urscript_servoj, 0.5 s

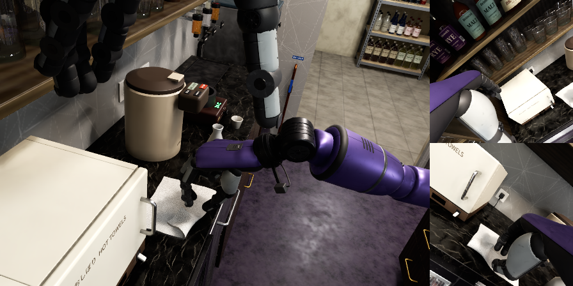R joints -14 25 1 125 13 -58 17, 614 -444 977, 23 0 -97, 97 -1 23, 23, tips 26 58 217, 41 107 219, 11 107 219, -17 71 114, -37 69 103. L joints 113 14 -81 117 -101 101 -80, 561 -38 1508, 0 0 -100, -100 0 0, 168, tips 26 18 216, 37 -182 218, 7 -183 219, -22 -184 213, -49 -181 180. Torso joints 740. Camera 442 299 1671, 17 -82 -54, -95 -28 12
servoj([-0.2515, 0.4398, 0.0103, 2.1849, 0.2194, -1.0203, 0.2904]) # right
rq_move(220) # right
set_thumb([0.026, 0.058, 0.217]) # right
set_index([0.041, 0.107, 0.219]) # right
set_middle([0.011, 0.107, 0.219]) # right
set_ring([-0.017, 0.071, 0.114]) # right
set_little([-0.037, 0.069, 0.103]) # right
servoj([1.9714, 0.2452, -1.4100, 2.0368, -1.7568, 1.7685, -1.3893]) # left
rq_move(0) # left
set_thumb([0.026, 0.018, 0.216]) # left
set_index([0.037, -0.182, 0.218]) # left
set_middle([0.007, -0.183, 0.219]) # left
set_ring([-0.022, -0.184, 0.213]) # left
set_little([-0.049, -0.181, 0.180]) # left
set_torso([0.740])

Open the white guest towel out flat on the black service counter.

servoj([-0.0759, 0.5007, -0.0271, 2.1760, 0.3509, -1.3712, 0.3016]) # right
rq_move(215) # right
set_thumb([0.026, 0.056, 0.217]) # right
set_index([0.042, 0.108, 0.219]) # right
set_middle([0.011, 0.108, 0.219]) # right
set_ring([-0.018, 0.071, 0.116]) # right
set_little([-0.037, 0.068, 0.104]) # right
servoj([1.9724, 0.2441, -1.4092, 2.0372, -1.7553, 1.7695, -1.3881]) # left
